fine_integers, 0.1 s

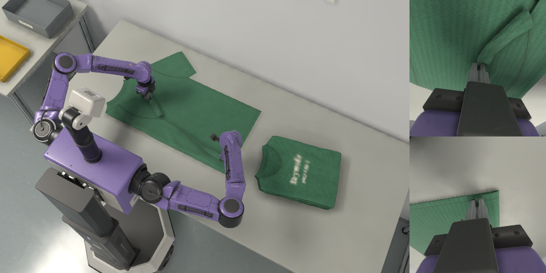R 412 -394 834, 0 0 -100, -100 0 0, 7. L 537 113 832, 0 0 -100, -100 -1 0, 5. Base. Camera -318 -651 2582, 40 21 -89, 47 -88 1
41172,-39361,83412,-22203,22158,-25,674,53713,11306,83198,-22290,22136,14,549,0,0,0

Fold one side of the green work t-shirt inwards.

41890,-39373,83394,-22207,22175,9,1675,54433,11295,83187,-22286,22145,19,1854,1,0,-4
